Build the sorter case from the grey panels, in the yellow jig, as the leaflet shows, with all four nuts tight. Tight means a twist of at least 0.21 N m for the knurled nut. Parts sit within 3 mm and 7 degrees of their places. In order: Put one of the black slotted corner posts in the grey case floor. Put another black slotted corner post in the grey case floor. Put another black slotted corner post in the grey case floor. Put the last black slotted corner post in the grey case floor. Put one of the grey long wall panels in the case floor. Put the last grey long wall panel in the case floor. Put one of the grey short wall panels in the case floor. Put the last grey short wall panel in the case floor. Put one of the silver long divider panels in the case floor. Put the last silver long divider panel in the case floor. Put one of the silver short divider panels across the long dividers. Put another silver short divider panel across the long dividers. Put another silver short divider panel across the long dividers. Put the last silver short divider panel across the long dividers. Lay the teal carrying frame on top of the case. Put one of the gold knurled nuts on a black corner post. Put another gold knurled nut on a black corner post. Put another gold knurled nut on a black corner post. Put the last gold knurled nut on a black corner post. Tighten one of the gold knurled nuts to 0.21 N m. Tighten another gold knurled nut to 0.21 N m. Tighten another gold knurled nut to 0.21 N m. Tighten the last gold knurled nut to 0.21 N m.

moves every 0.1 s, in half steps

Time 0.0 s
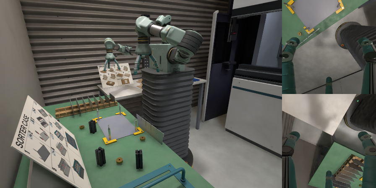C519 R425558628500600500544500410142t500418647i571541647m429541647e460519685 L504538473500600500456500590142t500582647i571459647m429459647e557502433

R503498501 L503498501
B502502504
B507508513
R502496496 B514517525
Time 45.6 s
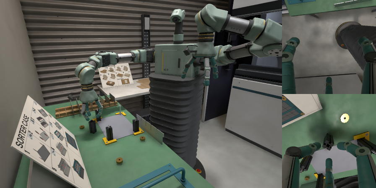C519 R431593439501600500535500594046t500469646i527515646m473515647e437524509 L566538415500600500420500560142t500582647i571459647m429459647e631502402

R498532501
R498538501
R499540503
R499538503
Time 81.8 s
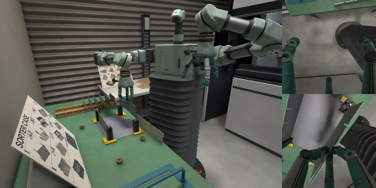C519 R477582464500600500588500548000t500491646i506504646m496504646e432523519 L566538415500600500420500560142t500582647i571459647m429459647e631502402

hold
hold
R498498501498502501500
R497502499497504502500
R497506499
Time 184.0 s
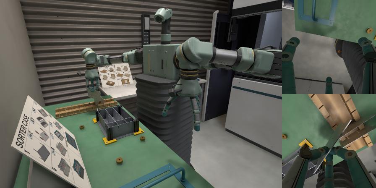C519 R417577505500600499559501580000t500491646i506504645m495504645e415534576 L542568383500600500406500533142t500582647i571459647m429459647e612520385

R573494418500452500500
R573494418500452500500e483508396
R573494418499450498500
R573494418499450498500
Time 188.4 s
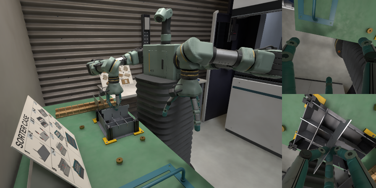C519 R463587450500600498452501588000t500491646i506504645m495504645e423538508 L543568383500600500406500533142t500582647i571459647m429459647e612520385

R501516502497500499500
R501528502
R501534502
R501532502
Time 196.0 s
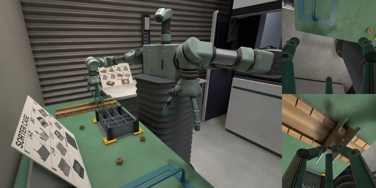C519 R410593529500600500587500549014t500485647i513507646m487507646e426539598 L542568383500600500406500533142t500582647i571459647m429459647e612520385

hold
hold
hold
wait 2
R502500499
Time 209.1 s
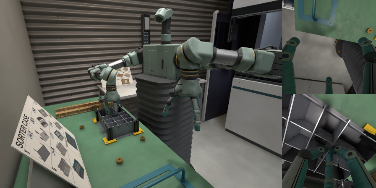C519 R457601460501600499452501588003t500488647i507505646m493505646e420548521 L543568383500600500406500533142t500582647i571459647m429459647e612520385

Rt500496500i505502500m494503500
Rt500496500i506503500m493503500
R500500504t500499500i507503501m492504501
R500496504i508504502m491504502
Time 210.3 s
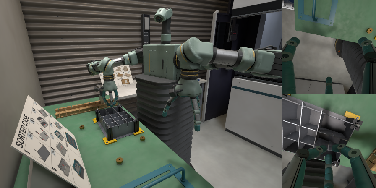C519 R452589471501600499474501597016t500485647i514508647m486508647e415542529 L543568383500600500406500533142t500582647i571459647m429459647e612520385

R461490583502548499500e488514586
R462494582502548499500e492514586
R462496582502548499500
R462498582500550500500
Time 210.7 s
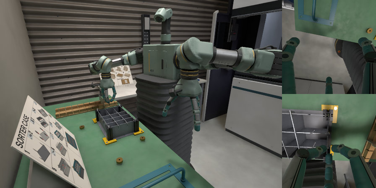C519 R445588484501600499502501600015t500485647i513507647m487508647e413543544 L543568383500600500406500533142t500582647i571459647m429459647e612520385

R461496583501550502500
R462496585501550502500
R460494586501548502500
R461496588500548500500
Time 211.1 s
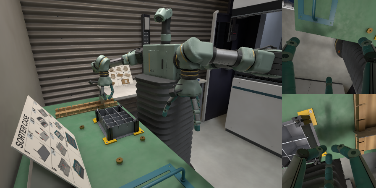C519 R439587498500600499529501596015t500485647i513507647m487508647e414544560 L543568383500600500406500533142t500582647i571459647m429459647e612520385

R460494586500548500500
R460496586500550500500
R460496586502550499500
R460498586502548499500
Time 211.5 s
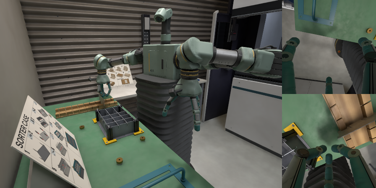C519 R432587511500600499555500584015t500485647i513507647m487508647e417542578 L542568383500600500406500533142t500582647i571459647m429459647e612520385

R461500583500548500500
R461500583500548500500
R461504583501550502500
R461506581501548502500
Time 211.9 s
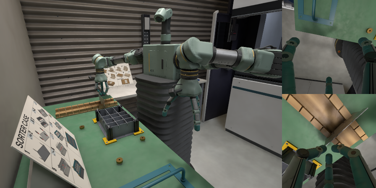C519 R425588525500600500575500566015t500485647i513507647m487508646e423539594 L542568383500600500406500533142t500582647i571459647m429459647e612520385

R465510571501542502500
R472512558500534500500
R479518543500526500500
R487518529500518500500
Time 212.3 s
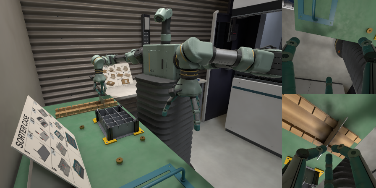C519 R420590534500600500586500550015t500485647i513507647m487508646e429535604 L542568383500600500406500533142t500582647i571459647m429459647e612520385

R493514516
hold
hold
hold
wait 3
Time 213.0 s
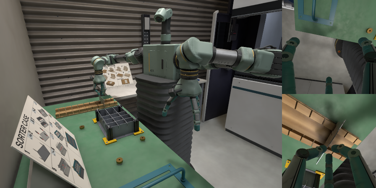C519 R419592535500600500588500548015t500485647i513507647m487508646e430535606 L542568383500600500406500533142t500582647i571459647m429459647e612520385

R504498500
hold
hold
hold
R501508502t500497500i502501500m498501500
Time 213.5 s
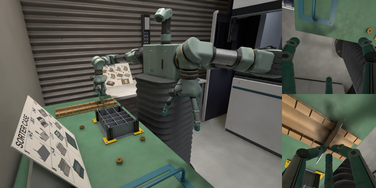C519 R420592535500600500588500548015t500485647i513507647m487508646e430535605 L542568383500600500406500533142t500582647i571459647m429459647e612520385

R501520502t500489500i509506500m491505500
R503532501t500488500i510506500m490506500
R503534501
R504532502
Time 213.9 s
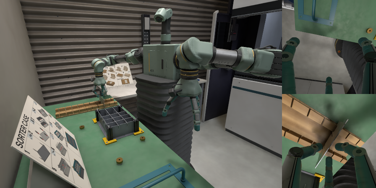C519 R420597535500600500588500548037t500473647i522513647m478513646e430536605 L542568383500600500406500533142t500582647i571459647m429459647e612520385

R504526502
R502516503
hold
hold
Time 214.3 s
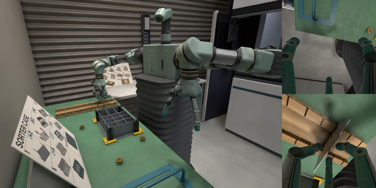C519 R420600535500600500588500548038t500473647i523513647m477513646e430537605 L542568383500600500406500533142t500582647i571459647m429459647e612520385

R501498502
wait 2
Rt500505500i495497500m504498500
hold
Rt500505500i495497500m504498500
Rt500505500i495497500m504497500
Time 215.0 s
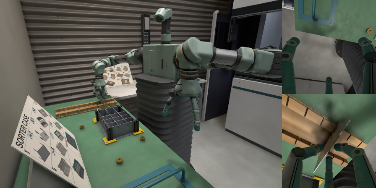C519 R420600535500600500588500548029t500478646i519511647m480512647e430537605 L542568383500600500406500533142t500582647i571459647m429459647e612520385

Rt500505500i495497500m504497500
Rt500505500i495497500m504497500
Rt500505500i495497499m504498500
Rt500505500i495497499m504498500
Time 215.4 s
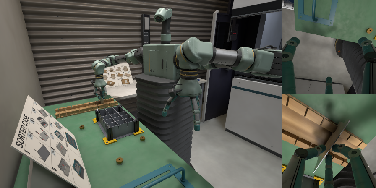C519 R420600535500600500588500548018t500484647i514508647m484509647e430537605 L542568383500600500406500533142t500582647i571459647m429459647e612520385

Rt500505500i495497500m505498500
Rt500505500i496498500m505498500
Rt500505500i496498500m505497500
Rt500505500i495497500m505497500
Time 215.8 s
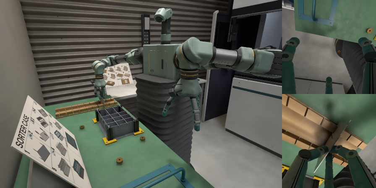C519 R420600535500600500588500548007t500489647i509506647m489506647e430537605 L542568383500600500406500533142t500582647i571459647m429459647e612520385

Rt500500499i500499500m505497500
Rt500499499m505497499
Rt500504498i495496497m504497497
Rt500512495i486492492m511493492
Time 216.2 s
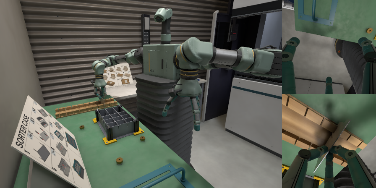C519 R420600535500600500588500548003t500489647i508505647m494504647e430537605 L542568383500600500406500533142t500582647i571459647m429459647e612520385

Rt500518491i479488486m517489486
Rt500519490i478487484m520488485
hold
hold
R503488501
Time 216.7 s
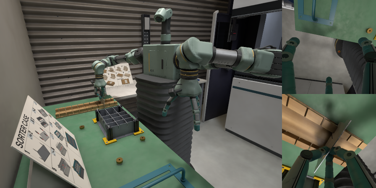C519 R420600535500600500588500548000t500492646i505504646m494504646e430537605 L542568383500600500406500533142t500582647i571459647m429459647e612520385

R503478501
R501466502
R501456502
R504430495502492499500
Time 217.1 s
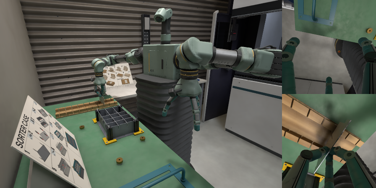C519 R420595535500600500588500548000t500492646i505504646m494504646e430536606 L542568383500600500406500533142t500582647i571459647m429459647e612520385

R508408486502482499500
R517404469500470500500
R524416454500460500500
R533440441500454500500
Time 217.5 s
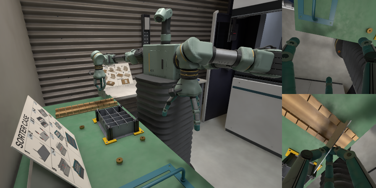C519 R422581530500600500579500562000t500492646i505504646m494504646e426534601 L542568383500600500406500533142t500582647i571459647m429459647e612520385

R538458434500452500500
R537474432500452500500
R536484430500452500500
R536490430500452500500
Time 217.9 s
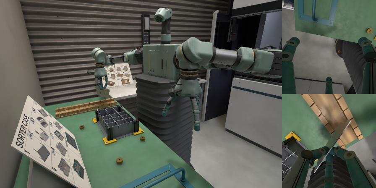C519 R428577518500600500559500581000t500492646i505504646m494504646e420536588 L542568383500600500406500533142t500582647i571459647m429459647e612520385

R536494430500450500500
R536494430500450500500
R538494429500450500500
R538494429498452501500e479506405
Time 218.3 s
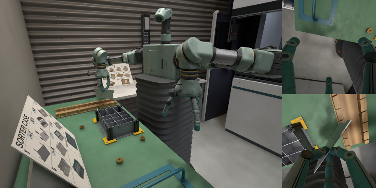C519 R434576507500600500534500594000t500492646i505504646m494504646e415536573 L542568383500600500406500533142t500582647i571459647m429459647e612520385

R538494429498452501500
R538494429498452501500
R537494432500452500500
R537494432500452500500
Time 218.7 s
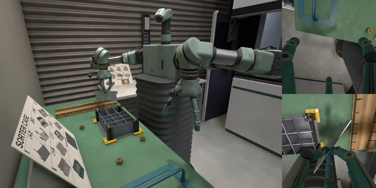C519 R440576495499600500508500600000t500492646i505504646m494504646e412536558 L542568383500600500406500533142t500582647i571459647m429459647e612520385

R537494432499452498500
R536496430497450499500
R535498429497450499500
R535502429498450501500
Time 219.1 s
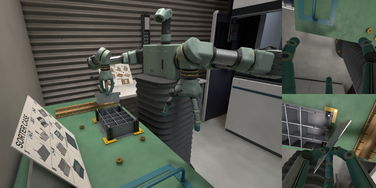C519 R446576483500600499480500598000t500492646i505504646m494504646e412535544 L543568383500600500406500533142t500582647i571459647m429459647e612520385

R534506431500452500500
R531510438500458500500
R526514450500464500500e513508439
R519520466498474501500
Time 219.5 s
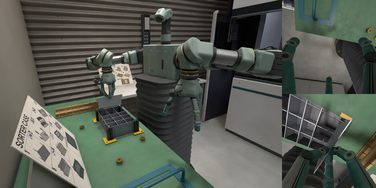C519 R451578473500600500457500590000t500492646i505504646m494504646e413534532 L543568383500600500406500533142t500582647i571459647m429459647e612520385

R510524482498482501500
R506520494
hold
hold
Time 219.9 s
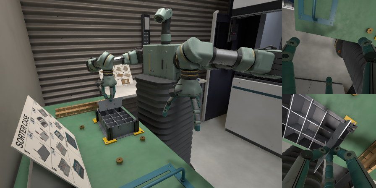C519 R452581471499600500452500588000t500492646i505504646m494504646e414536529 L543568383500600500406500533142t500582647i571459647m429459647e612520385

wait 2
R499498503
R498502501497500499500
R497506502
R498508504497498499500
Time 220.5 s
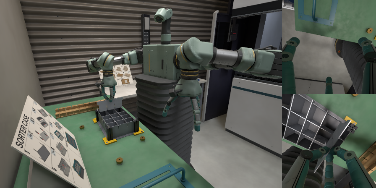C519 R452582471500600499452501588000t500492646i505504646m494504646e414537530 L543568383500600500406500533142t500582647i571459647m429459647e612520385

R500510504
R500512504
R500512504
R499512503
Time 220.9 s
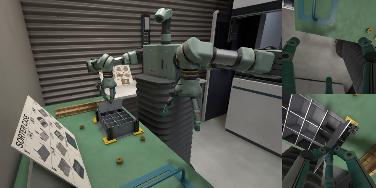C519 R451584471500600498451501587000t500492646i505504646m494504646e414538531 L543568383500600500406500533142t500582647i571459647m429459647e612520385

R499512503
hold
hold
R502498503
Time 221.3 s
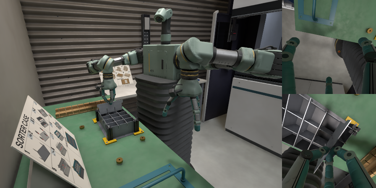C519 R451586471500600498451501587000t500492646i505504646m494504646e414540531 L543568383500600500406500533142t500582647i571459647m429459647e612520385

hold
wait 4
R499496505
hold
hold
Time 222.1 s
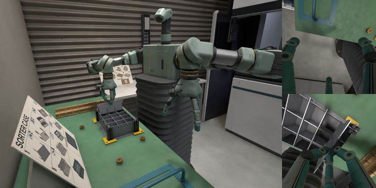C519 R451586471500600498451501587000t500492646i505504646m494504646e414540531 L543568383500600500406500533142t500582647i571459647m429459647e612520385

hold
R501498502
R501506502
R503518501
R503530501497500499500
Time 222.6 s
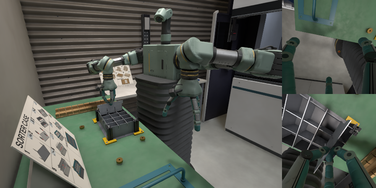C519 R452588471500600498451501587000t500492646i505504646m494504646e415540531 L543568383500600500406500533142t500582647i571459647m429459647e612520385

R502536499
R503534501
R501528502
R501522502
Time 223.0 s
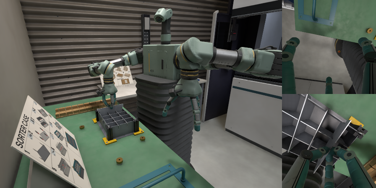C519 R452594470500600497451503587000t500492646i505504646m494504646e415544532 L543568383500600500406500533142t500582647i571459647m429459647e612520385

R501520502
R501520502
R501522502
R501522502
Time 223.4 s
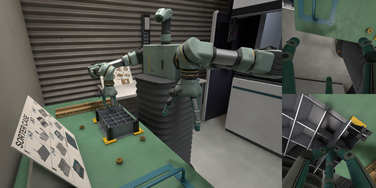C519 R452598471500600497451502587000t500492646i505505646m494505646e416547532 L543568383500600500406500533142t500582647i571459647m429459647e612520385

R501522502
R501518502
R501512502
R501506502
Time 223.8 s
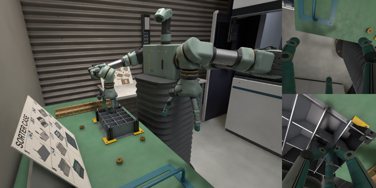C519 R452601471500600497451502587000t500492646i505505646m495505646e416549533 L542568383500600500406500533142t500582647i571459647m429459647e612520385

hold
hold
R501496502
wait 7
Rt500516490i481487485m518488486 L500498500500502500500t500499500i499501500m501500500
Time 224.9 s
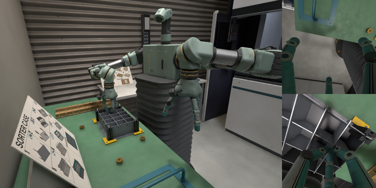C519 R452601470500600497451503587000t500492646i505505646m495505646e416549533 L542568383500600500406500533142t500582647i571459647m429459647e612520385

R501498502t500508496i490494494m509494494 L486506485500508500500t500491500i492505500m508505500
Rt500499500i500500501m500500501 L472516463500518500500t500488500i490506500m510506500
Rt500498500i501501500m499501500 L453526444500528500500t500489500i490505500m510506500
Rt500497500i502501500m498501500 L442534432500536500500t500492500i491505500m509505500
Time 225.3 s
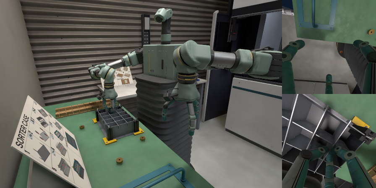C519 R452601470500600497451503587003t500490647i507506647m493506647e416549533 L538571376500600500410500543123t500569647i560465647m440465647e608520384

Rt500497500i503501499m497501499 L433542421498542501500t500494500i490505500m510506500
Rt500496500i506502499m494501499 L431546413498546501500t500495500i490506500m510506500
Ri507501500m493501500 L429548410498548501500t500495500i491506500m510505500
R500498504t500498500i508501501m492501501 L425550407498548501500t500493500i490506500m510505500
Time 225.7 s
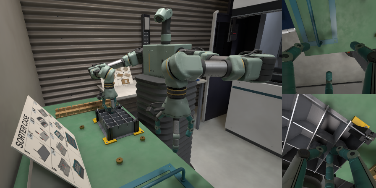C519 R452601470500600497451503587008t500486647i508508645m491507645e416549533 L526579362500600501423500564101t500563647i549472647m452472647e596522380

R500490504i509501501m492501502 L422552406498548501500t500492500i490506500m510506500
R500478504500502500500t500499500i509500502m491501503 L425552407497546502500t500492500i490506500m510506500
R499454510500504500500i509501502m491501503 L434550416496542500500t500492500i490506500m510506500
R493432520500510500500 L448548431497536502500t500491500i489506500m510506500
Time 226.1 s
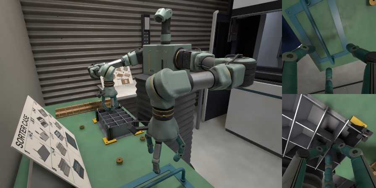C519 R452597471500600497452502588019t500485647i517508647m483508647e416547533 L514588347500600500442500581076t500552647i537479647m463479647e580524377

R477424548500522500500i499500501m501500500 L463542452498526501500t500491500i490506500m510506500
R460428579500534500500i496499500m504499499 L478536471498518501500t500489500i495503500m505503500
R447442603502542499500m505499499 L490524487t500488500i496502500m504502500
R438452612502546499500 Lt500488500
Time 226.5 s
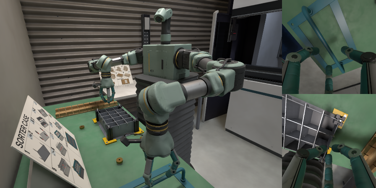C519 R445586483500600497469502595016t500485647i514507647m486507647e413540543 L511594341500600500451500587056t500539647i530483647m470483647e572527376

R437460613502548499500i498500500e498480627 Lt500492498i487507496m512507496
R436462612503548501500e505482627 L499498503t500497500i499500500m501501500
R436464612503548501500 Lt500499500
R434464613503548501500
